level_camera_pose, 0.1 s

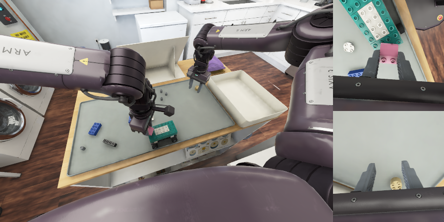R 167 457 494, -1 100 -1, -78 0 63, 46. L -76 408 205, -1 100 0, -25 0 -97, 30. Base. Head -12 54. Camera 539, 0 81 58, 100 0 0
R542614373499600499422500563046 L481602301499600500475500403030 B500500500 E500500

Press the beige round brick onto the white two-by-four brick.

R548618385500600500417500555046 L493600305500600500489500401000
